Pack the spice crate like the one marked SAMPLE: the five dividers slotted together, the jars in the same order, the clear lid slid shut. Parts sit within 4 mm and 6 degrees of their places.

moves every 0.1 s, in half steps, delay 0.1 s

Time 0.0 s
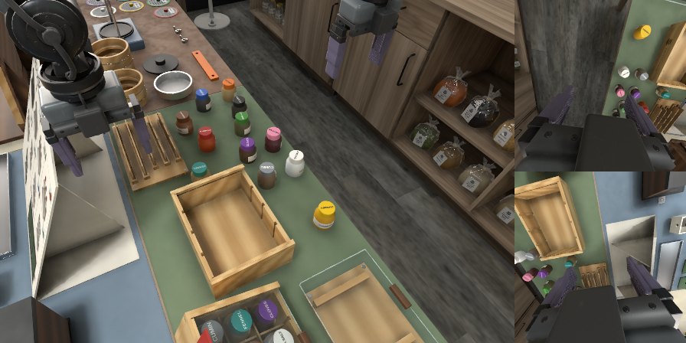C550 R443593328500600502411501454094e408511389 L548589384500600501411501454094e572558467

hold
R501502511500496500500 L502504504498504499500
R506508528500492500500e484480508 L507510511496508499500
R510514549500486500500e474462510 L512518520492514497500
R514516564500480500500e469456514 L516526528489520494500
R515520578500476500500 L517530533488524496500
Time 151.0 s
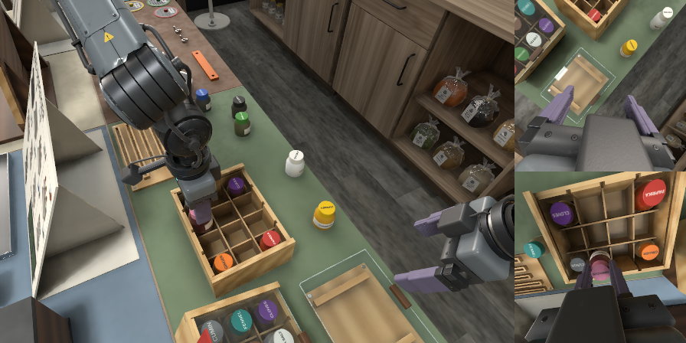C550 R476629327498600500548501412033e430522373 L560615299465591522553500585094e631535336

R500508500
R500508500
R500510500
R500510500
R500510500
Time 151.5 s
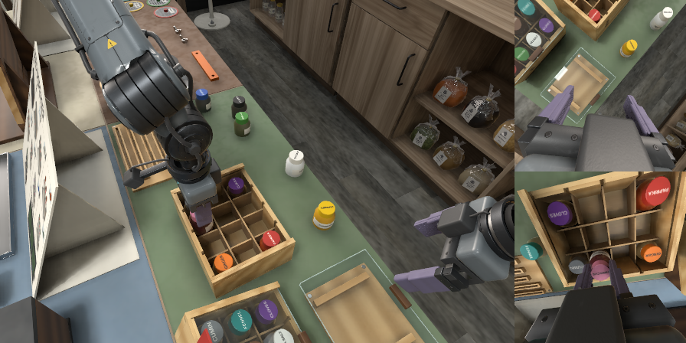C550 R476632327498600500548501412033e431523373 L560615299465591522553500585094e631535336

R500510500
R500510500
R501510498
R501510498
R500510500
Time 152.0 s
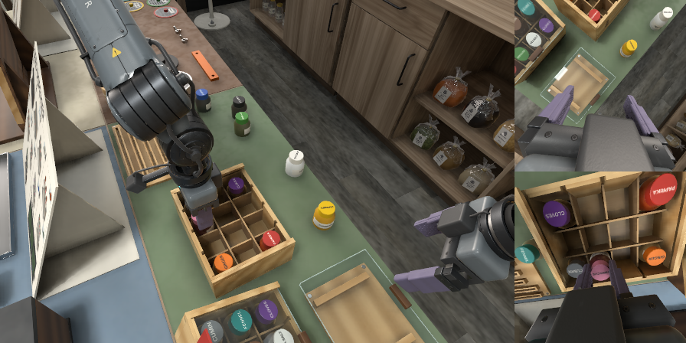C550 R476635327498600500548501412033e432524373 L560615299465591522553500585094e631535336

R499508502
R499508502
R500508500
R503508500
R501508498
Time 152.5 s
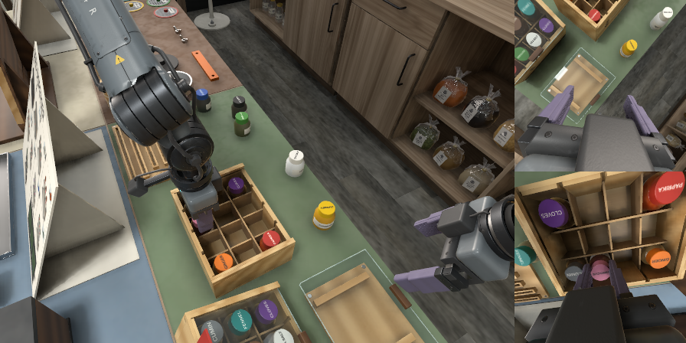C550 R476637327498600500548501412033e433525373 L560615299465591522553500585094e631535336

R500506500
R499504502
R498504499
R498504499
R500500500
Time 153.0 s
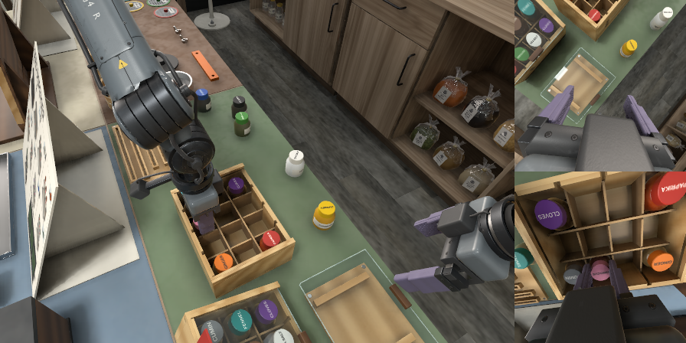C550 R476639327498600500548501412033e434526373 L560615299465591522553500585094e631535336

hold
hold
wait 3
R497500500502500501514
R497500500502500501505
hold
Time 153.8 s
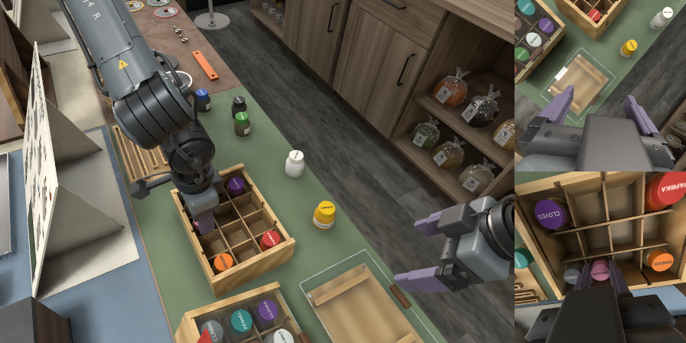C550 R476639327498600500548501412033e434526373 L560615299465591522553500585094e631535336

hold
hold
R501500498
hold
hold
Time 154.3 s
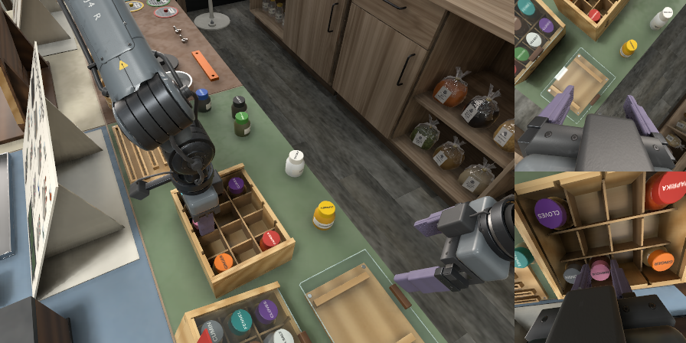C550 R476639327498600500548501412038e435526373 L560615299465591522553500585094e631535336

hold
R500482503
R501462506
R499446514498502499500
R504444531
R509464560
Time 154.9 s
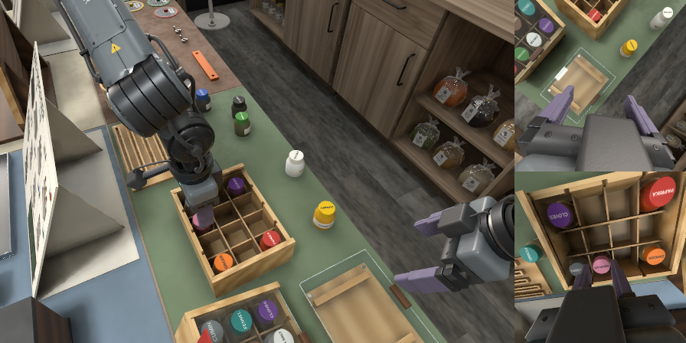C550 R476631328498600500547501412038e430523374 L560615299465591522553500585094e631535336

R515490585
R515502598
R515500595
R518502595501502498500e476506537
R518504598
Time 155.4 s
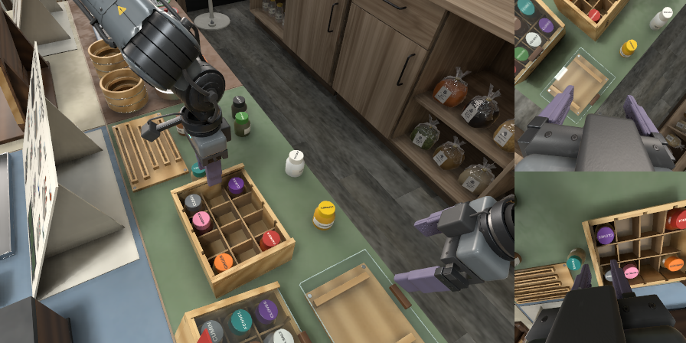C550 R480626352499600499547500412038e419524387 L560615299465591522553500585094e631535336

R515504598
R512506598
R514504597
R515500595500502500500
R516498593e490508535
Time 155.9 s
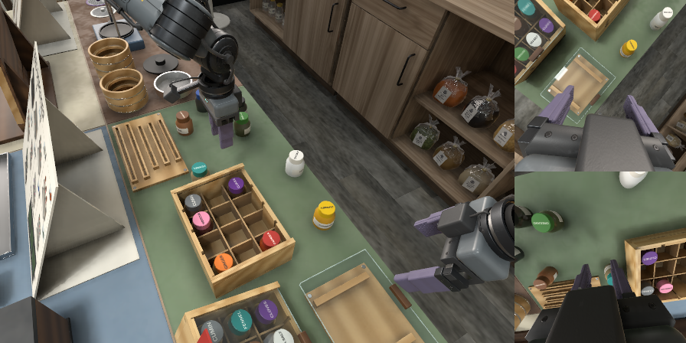C550 R484627377499600500546501411038e415526397 L560615299465591522553500585094e631535336

R516500593
R514502592
R512502595
R512502595500502500500
R513504591e495500529
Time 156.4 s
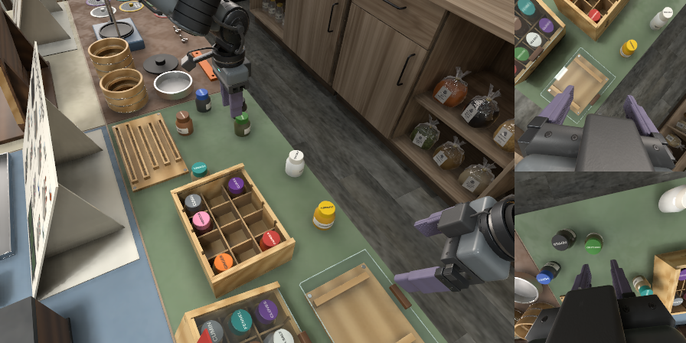C550 R488628403499600500545501411038e413528408 L560615299465591522553500585094e631535336

R512512583
R511518567e502510524
R506526538e504516534
R502528514
R502518497e506508512
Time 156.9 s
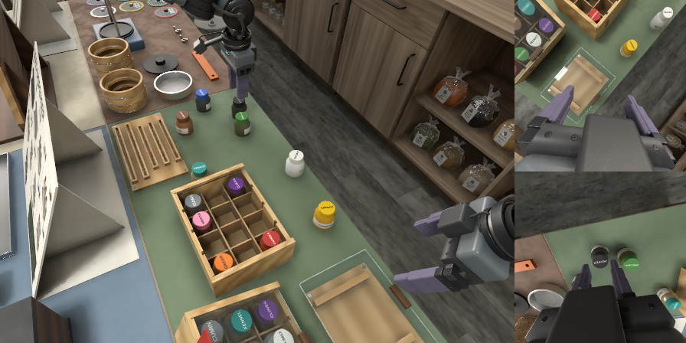C550 R491632423498600500545501411038e413531417 L560615299465591522553500585094e631535336

R501506496
hold
hold
hold
hold
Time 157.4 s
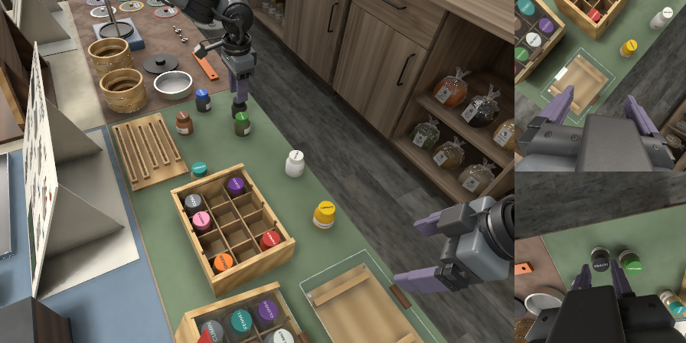C550 R491634422499600500545500411038e413531418 L560615299465591522553500585094e631535336

hold
R501504498502502501506
R504506498
R504510498
R500514500
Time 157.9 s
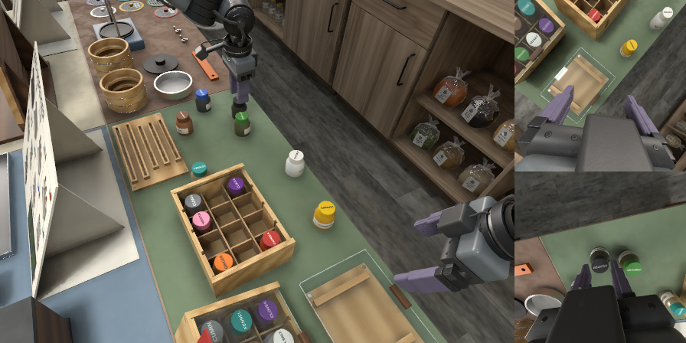C550 R491635422498600501544501410040e414532418 L560615299465591522553500585094e631535336

R500518500
R502520501
R503518500
R500514500
R498508499
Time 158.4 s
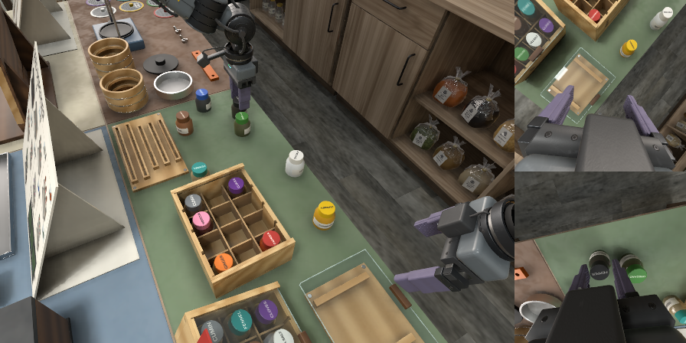C550 R492640422498600501544501410044e416535417 L560615299465591522553500585094e631535336

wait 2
R500500500500500500460
R500500500500500500460
R500500500500500500460
hold
R500500500500500500460
hold
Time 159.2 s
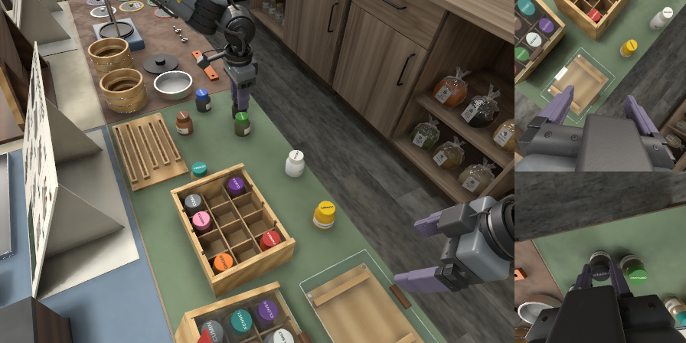C550 R491640422498600501544501410033e416535417 L560615299465591522553500585094e631535336

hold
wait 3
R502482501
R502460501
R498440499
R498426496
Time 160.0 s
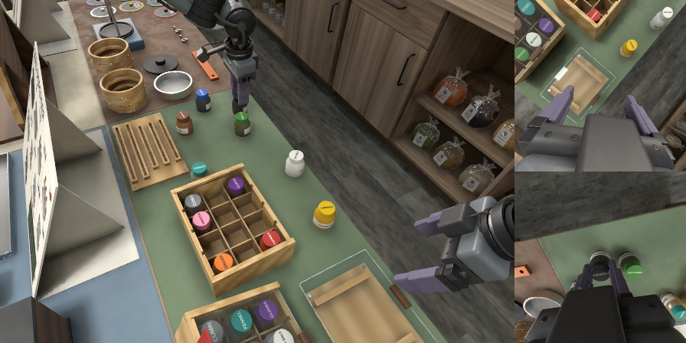C550 R492632422498600501544501410033e413532419 L560615299465591522553500585094e631535336

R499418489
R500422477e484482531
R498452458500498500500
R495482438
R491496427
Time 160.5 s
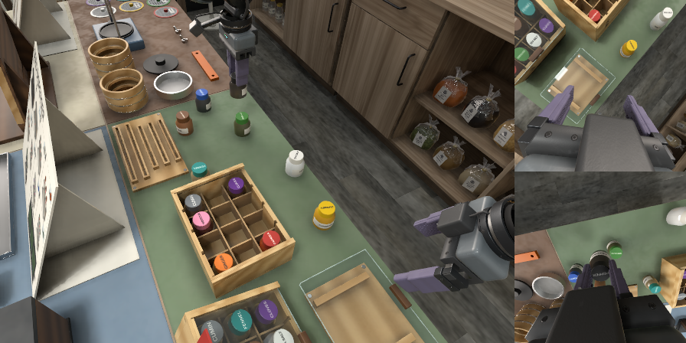C550 R491617415499600500545501411033e410528425 L560615299465591522553500585094e631534336

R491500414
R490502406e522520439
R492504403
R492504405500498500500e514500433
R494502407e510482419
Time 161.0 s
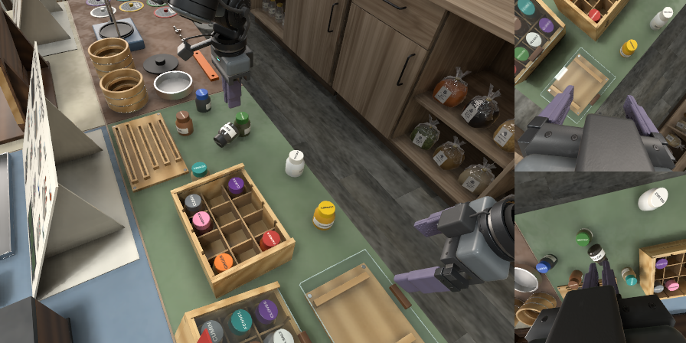C550 R489617390499600500545501411005e416534414 L560615299465591522553500585094e631535336

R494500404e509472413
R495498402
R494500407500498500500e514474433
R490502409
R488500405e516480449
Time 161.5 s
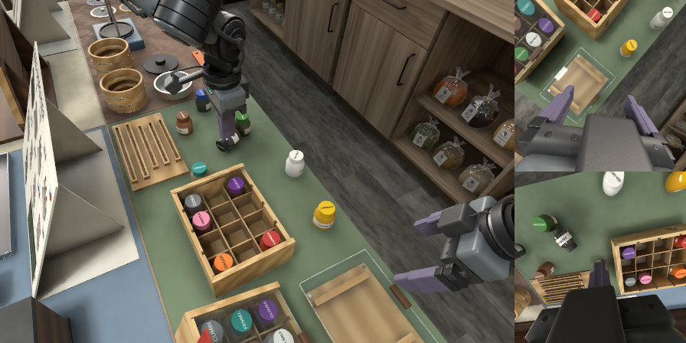C550 R486617361499600500546501411000e420527390 L560615299465591522553500585094e631535336

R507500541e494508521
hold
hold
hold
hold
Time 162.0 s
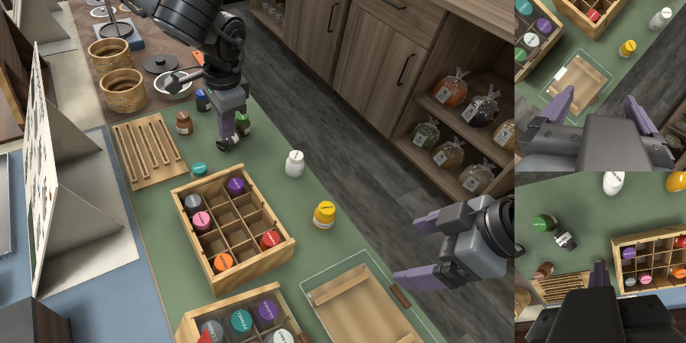C550 R487617366499600500546501411000e419528393 L560615299465591522553500585094e631535336

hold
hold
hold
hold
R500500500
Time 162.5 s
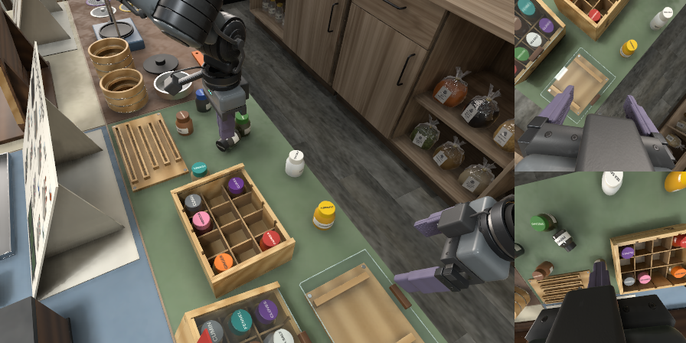C550 R487617366499600500546501411000e419528393 L560615299465591522553500585094e631535336

hold
R502502507500502500538
R504504521500504500500
R505510539500504500500
R508516552500506500500
R511520564500510500500
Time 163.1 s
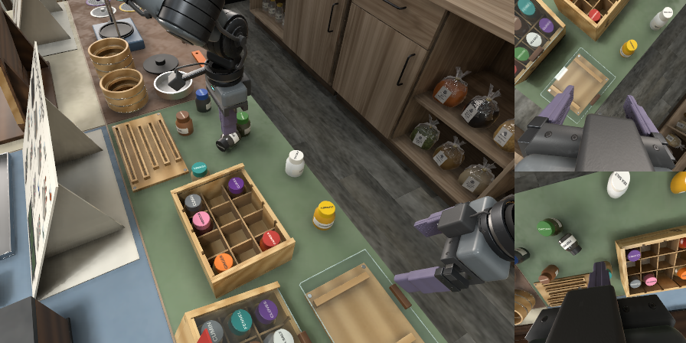C550 R488619374499600500543501410010e418530397 L560615299465591522553500585094e631535336

R512520570500510500500
R511520574500510500500
R512518575500510500500
R512518575500510500500
R514518574500510500500
